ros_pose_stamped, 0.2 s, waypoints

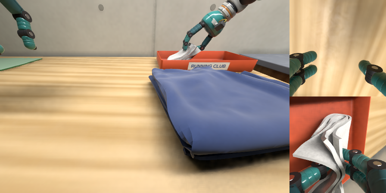R 712 -189 83, 21 63 -75, 1 76 65, 4, tips 0 -13 145, 12 7 148, -12 8 148. L 406 244 133, -5 -8 -100, 99 10 -6, 62, tips 0 40 146, 12 -39 147, -12 -39 147. Base. Head 0 32. Camera 188 0 154, 85 0 -53, 0 -100 0
right_pose: {position: {x: 0.7122, y: -0.1892, z: 0.0826}, orientation: {x: 0.042, y: 0.934, z: 0.342, w: 0.094}}
right_gripper: {position: 0.0035}
right_thumb: {thumb_x: 0.0000, thumb_y: -0.0129, thumb_z: 0.1448}
right_index: {index_x: 0.0115, index_y: 0.0072, index_z: 0.1479}
right_middle: {middle_x: -0.0115, middle_y: 0.0083, middle_z: 0.1478}
left_pose: {position: {x: 0.4057, y: 0.2441, z: 0.1326}, orientation: {x: 0.669, y: 0.742, z: -0.047, w: 0.006}}
left_gripper: {position: 0.0617}
left_thumb: {thumb_x: 0.0000, thumb_y: 0.0400, thumb_z: 0.1455}
left_index: {index_x: 0.0115, index_y: -0.0386, index_z: 0.1466}
left_middle: {middle_x: -0.0115, middle_y: -0.0390, middle_z: 0.1466}
base: {forward: 0.0000, left: 0.0000, turn_left: 0.000}
head: {pan: 0.001, tilt: 0.559}

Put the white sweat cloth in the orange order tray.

right_pose: {position: {x: 0.7121, y: -0.1939, z: 0.0788}, orientation: {x: 0.040, y: 0.928, z: 0.359, w: 0.092}}
right_gripper: {position: 0.0000}
right_thumb: {thumb_x: 0.0000, thumb_y: 0.0049, thumb_z: 0.1368}
right_index: {index_x: 0.0115, index_y: -0.0090, index_z: 0.1401}
right_middle: {middle_x: -0.0115, middle_y: -0.0085, middle_z: 0.1397}
left_pose: {position: {x: 0.4058, y: 0.2441, z: 0.1325}, orientation: {x: 0.669, y: 0.742, z: -0.047, w: 0.006}}
left_gripper: {position: 0.0619}
left_thumb: {thumb_x: 0.0000, thumb_y: 0.0397, thumb_z: 0.1455}
left_index: {index_x: 0.0115, index_y: -0.0390, index_z: 0.1466}
left_middle: {middle_x: -0.0115, middle_y: -0.0395, middle_z: 0.1463}
